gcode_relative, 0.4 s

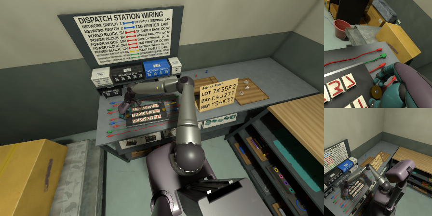R 501 250 41, 0 0 -100, -41 91 0, 35, tips 15 22 124, 24 71 126, 7 72 125, -10 41 63, -22 40 58. Base. Camera 11 131 773, 53 -18 -83, -32 -95 0

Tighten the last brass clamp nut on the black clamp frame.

G91 G1 X0.4 Y-0.3 Z3.1 A0.0 B0.0 C0.3 S34.4
M100 (ring) 0.0 -1.1 2.4
M100 (little) 0.2 -0.5 0.9
M100 (base) 0.3 0.2 0.0
